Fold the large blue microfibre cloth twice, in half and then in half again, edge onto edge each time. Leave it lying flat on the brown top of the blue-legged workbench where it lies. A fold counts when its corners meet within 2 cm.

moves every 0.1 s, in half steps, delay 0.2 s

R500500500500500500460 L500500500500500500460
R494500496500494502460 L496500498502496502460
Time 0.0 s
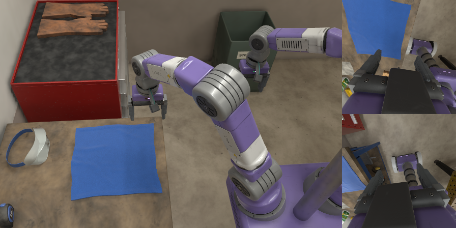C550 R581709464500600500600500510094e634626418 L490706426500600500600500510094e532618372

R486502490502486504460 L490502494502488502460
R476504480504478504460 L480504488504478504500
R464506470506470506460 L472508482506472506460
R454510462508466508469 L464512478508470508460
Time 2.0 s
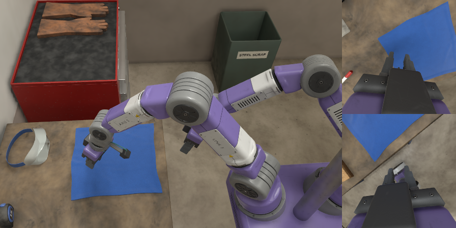C550 R519735411469595503529507595030e601640408 L441735394470595507541506591030e515630377

R441538445506466508500 L454542468506468508500
R446538452506466508500 L458540472506470508500
R450538456506466510500 L460538474506470508500
R460534464506470508500 L468534478506474506500
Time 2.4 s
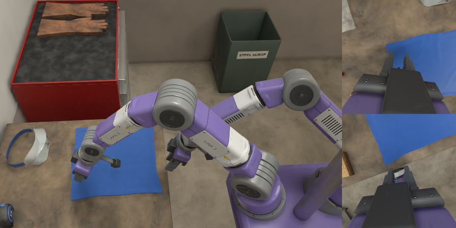C550 R505745397463593497500503600030e591650405 L430745386462593503515503599030e507638378

R468530470504480506500 L476530482504482504500
R476526480502488504500 L482526486502490504500
R484522484 L486522492502496502500
R490514492 L492514496
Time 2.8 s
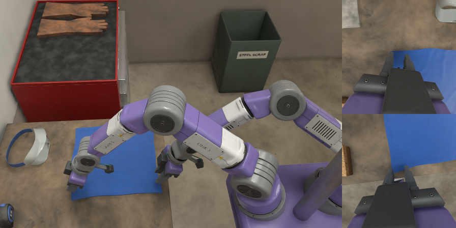C550 R499751392460591494486500599030e586658403 L425751383460591501504500600030e502645379

R496506496 L498506498
hold
hold
R500502500 L500504500
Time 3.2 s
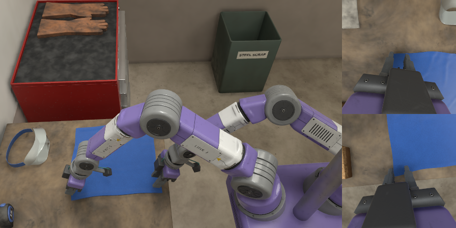C550 R498753390460591494486500599030e584660402 L424753382459591502503500600030e501646379

R496518500 L496520498
R494536498 L490536498
R494544496 L490542498
R494538498 L494538498
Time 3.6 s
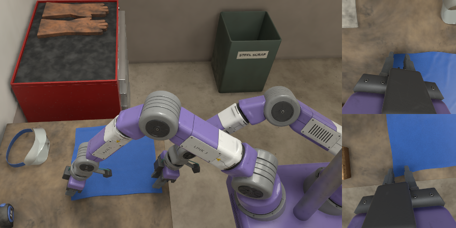C550 R497757390460591494486500599030e583663402 L423757382459591501503500600030e499649379

R498526500 L496526500
R500516500 L498516500
R500508500
hold
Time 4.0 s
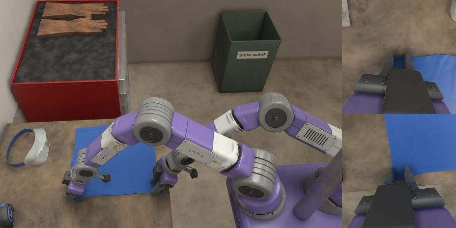C550 R496763390460591494486500599030e581667401 L422763382459591502503500600030e496654379

hold
L500506500
R500506500
hold
hold
R500508500
hold
R500508500500500498492 L500508500498500500492
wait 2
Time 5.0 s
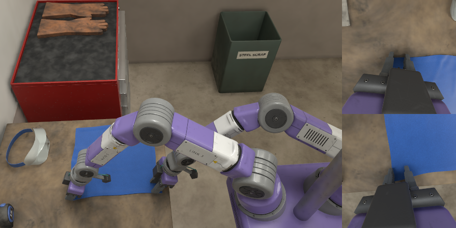C550 R496763390459591494486500599030e581667401 L422763382459591502503500600030e496654379

L500506498500500498492
R500508498500500500492
L500508498500500500494
R502508498500500498494
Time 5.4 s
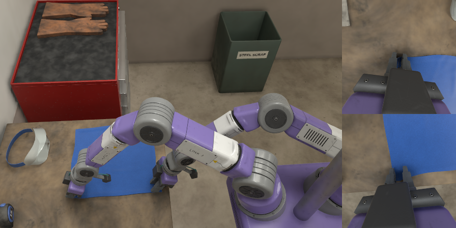C550 R496763390459591494486500599016e581667401 L422763382459591501503500600014e496654379

L500506498498500498497
R502508498500500498497
hold
R502508498500500500497 L500508498500500500500
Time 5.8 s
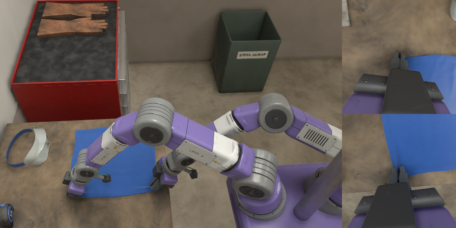C550 R496763390459591495486500599004e581667401 L422763382459591501503500600005e496654379

L500508498500500500497
L500506498
hold
hold
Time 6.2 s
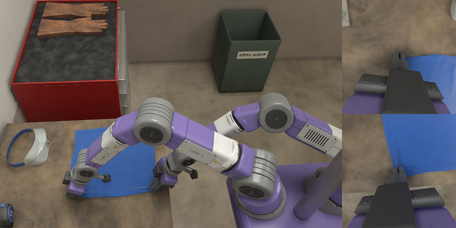C550 R496763390459591495486499599003e581667401 L422763382459591501503500600004e496654379

R502482498 L500480498
R502450496 L500448496
R502418490498500498500 L502416490
R504402484 L506402484
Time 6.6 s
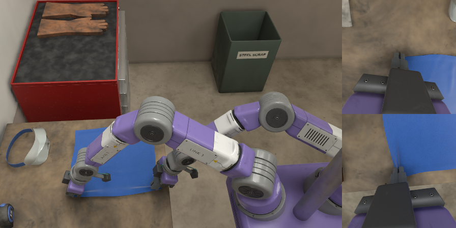C550 R496758390459591495486499599003e582663401 L422758381459591501503500600004e498650379

R506412482500500498500 L508412480
R504434478 L506434478
R502458478 L504458476500500498500
R502474480498500498500 L506474478
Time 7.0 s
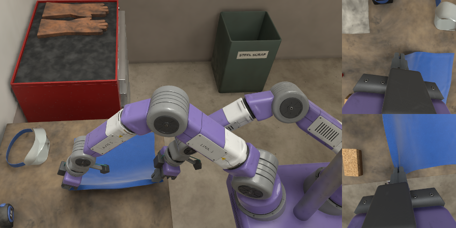C550 R497740386460592494486500599003e587653399 L424739377459591501503500600004e506639375

R502486488 L504488488
hold
hold
hold
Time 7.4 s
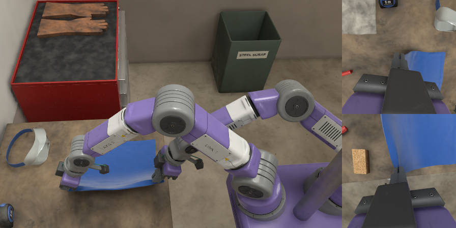C550 R498736383461592494486501599003e588651398 L425736374460592501503500600004e508637373

L500500500
hold
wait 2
R498498524500500502500 L496498524498500500500
R496498550500500506500 L494496548496500500500
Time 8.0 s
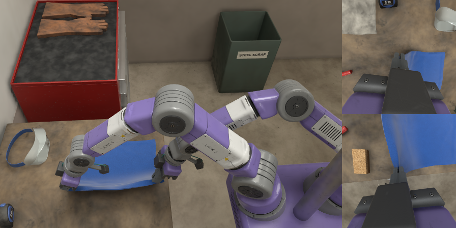C550 R498736383461592494486501599003e588651398 L424736374460592501503500600004e508637373

R493502574500500508500 L491502570494500500500
R493510586500500510500 L487512582492500500500
R491524588498500510500 L485524584490500500500
R491536584498500510500 L487534582490500500500
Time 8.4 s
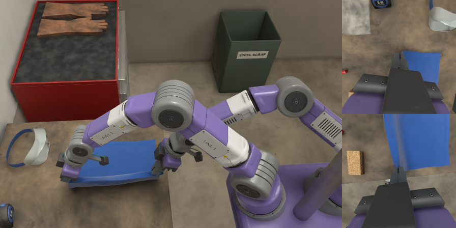C550 R496736395457590494486500599003e590653407 L423736386460592498503503600004e507640384

R493544580500500512500 L487544578492500500500
R495550576500500512500 L487552574492500500500
R493556570500500510500 L489558568492500500500
R493560566500500510500 L489560564492500500500
